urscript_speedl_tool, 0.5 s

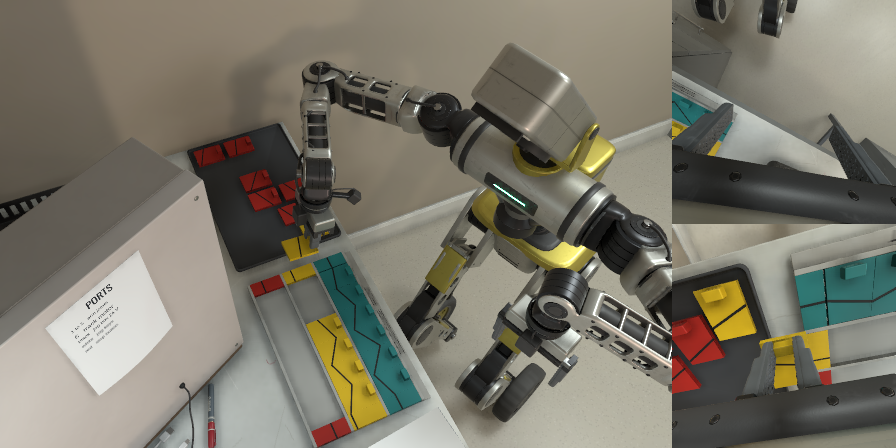R -47 1110 806, -9 100 -4, 41 0 -91, 21. L 339 979 460, 0 100 0, 69 0 -72, 110. Base. Camera 1176, 1 80 61, 100 -1 0

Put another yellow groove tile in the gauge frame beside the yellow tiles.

speedl(in_tool([-0.039, 0.209, 0.011, 0.00, -0.04, 0.00]), a=5) # right
rq_move(255) # right
speedl(in_tool([0.000, 0.000, 0.000, 0.00, 0.00, 0.00]), a=5) # left
rq_move(0) # left
set_base([0.000, 0.000, 0.000])
